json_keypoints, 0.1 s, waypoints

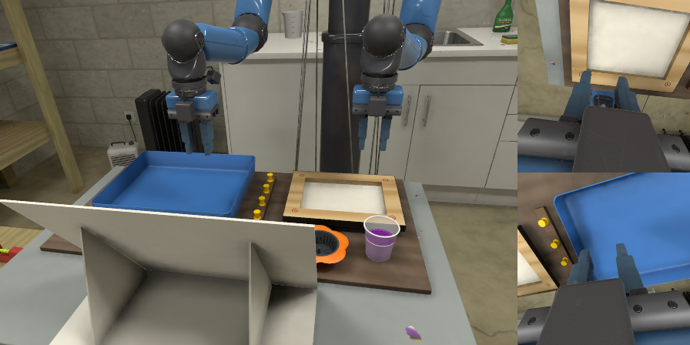R 602 -265 962, 0 0 -100, 0 -100 0, 33. L 496 98 949, 0 1 -100, 0 -100 -1, 33. Base. Camera 1248 66 1297, -83 -26 -49, -27 96 -6
{"right": {"points": [602.4, -265.2, 1082.1, 602.2, -238.9, 962.1, 602.2, -291.7, 962.2]}, "left": {"points": [495.7, 96.6, 1068.6, 495.6, 71.1, 948.4, 495.5, 124.3, 948.9]}, "base": [0.0, 0.0, 0.000]}

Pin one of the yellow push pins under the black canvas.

{"right": {"points": [602.6, -264.6, 1082.0, 602.6, -238.2, 962.0, 602.6, -290.9, 962.0]}, "left": {"points": [494.7, 45.1, 1070.3, 494.7, 18.5, 950.3, 494.7, 71.7, 950.3]}}
